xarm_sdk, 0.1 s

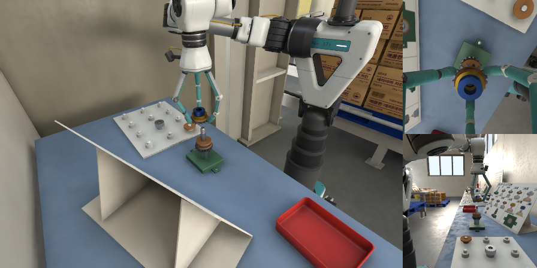R 510 -179 169, 0 0 -100, -97 25 0, 50, tips 0 -31 198, 27 16 199, -27 17 199. Base. Camera 886 230 490, -56 -60 -57, -71 71 -6
arm.set_servo_cartesian([510.4, -179.1, 169.4, -179.8, 0.0, -104.7])
arm.set_gripper_position(242)
arm.move_thumb(0.0, -30.7, 198.1)
arm.move_index(27.0, 15.9, 198.9)
arm.move_middle(-27.4, 16.5, 198.6)
base.move(0.0, 0.0, 0.0)

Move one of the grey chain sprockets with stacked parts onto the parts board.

arm.set_servo_cartesian([533.3, -232.2, 179.2, -179.9, 0.0, -104.8])
arm.set_gripper_position(170)
arm.move_thumb(0.0, -11.5, 193.7)
arm.move_index(1.9, 1.1, 191.1)
arm.move_middle(-2.5, 1.4, 190.9)
base.move(0.0, 0.1, 0.0)
